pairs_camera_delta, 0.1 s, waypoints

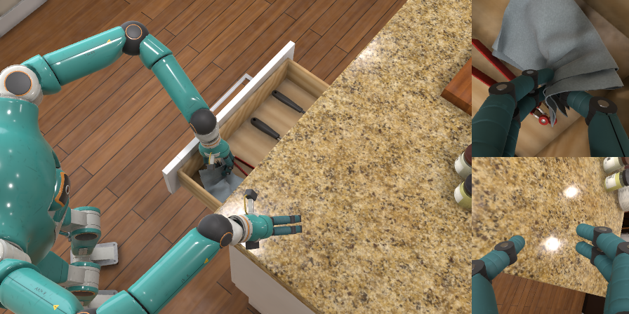R 108 157 1278, 64 3 77, 77 -10 -63, 59, tips 0 -39 145, 12 37 147, -12 38 146. L -40 38 1686, 21 57 79, -97 1 25, 0, tips 0 9 146, 12 -4 147, -12 -4 148. Camera 1591, -1 -43 -90

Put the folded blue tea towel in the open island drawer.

R: position x=+0 y=+0 z=+0 grip=+1 thumb thumb_x=+0 thumb_y=+0 thumb_z=+0 index index_x=+0 index_y=+0 index_z=+0 middle middle_x=+0 middle_y=+0 middle_z=+0 | L: position x=+17 y=-9 z=+13 rotation rx=+1.9 ry=-0.7 rz=+1.6 thumb thumb_x=+0 thumb_y=-25 thumb_z=-14 index index_x=+0 index_y=+19 index_z=-9 middle middle_x=+0 middle_y=+21 middle_z=-12
